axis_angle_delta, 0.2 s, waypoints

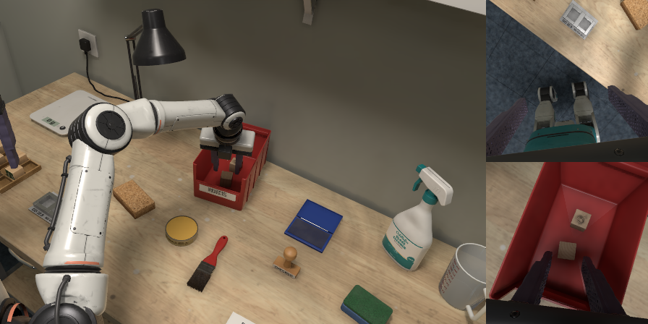R 544 -587 967, 33 -12 -94, -35 -94 0, 47. L 366 -69 1195, 0 0 -100, 0 -100 0, 128. Camera -269 -367 1713, 72 -23 -65, -23 -97 9

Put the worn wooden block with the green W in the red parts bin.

right position: -1.6 0.7 4.3; gripper: 8.7
left position: 0.0 0.0 0.0; rotation: -0.66 -0.75 0.04 0.1
